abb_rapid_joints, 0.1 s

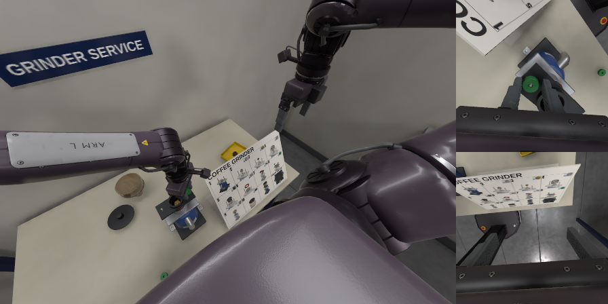R joints 28 140 -16 126 -77 46 112, 284 -427 464, 0 0 -100, 0 -100 0, 110. L joints 116 -11 -125 94 -49 23 -125, 404 -84 217, 0 1 -100, -65 76 1, 32. Torso joints 806. Base. Camera 115 -51 752, 50 -39 -77, -62 -79 0
T_ROB_R: MoveAbsJ [28.4,140.1,-15.6,126.3,-77.1,46.4,112.0], vmax, fine, tool0;
T_ROB_R: g_MoveTo 110.0;
T_ROB_L: MoveAbsJ [115.7,-10.6,-125.3,93.8,-48.7,22.7,-124.6], vmax, fine, tool0;
T_ROB_L: g_MoveTo 31.6;
Set_torso [806.0];
Set_base [0.0,0.0,0.0];

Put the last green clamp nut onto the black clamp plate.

T_ROB_R: MoveAbsJ [28.5,140.1,-15.5,126.5,-77.2,46.5,112.0], vmax, fine, tool0;
T_ROB_L: MoveAbsJ [117.4,-4.4,-120.6,100.3,-53.5,21.4,-109.9], vmax, fine, tool0;
T_ROB_L: g_MoveTo 41.6;
